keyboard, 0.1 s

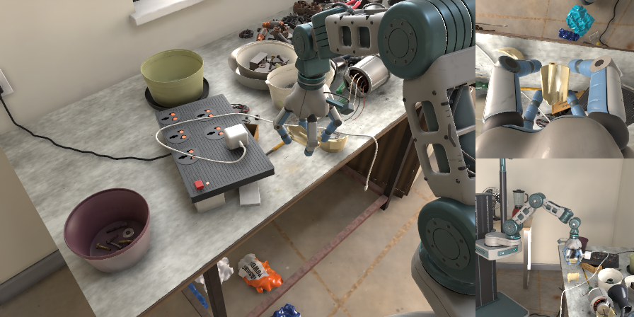R 134 618 688, 0 100 0, -100 0 -3, 70, tips 0 -45 157, 46 0 157, 0 44 157, -44 0 157. Camera 721, -4 70 71, 100 6 0

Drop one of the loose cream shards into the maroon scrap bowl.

> a6 r16 s3 x2
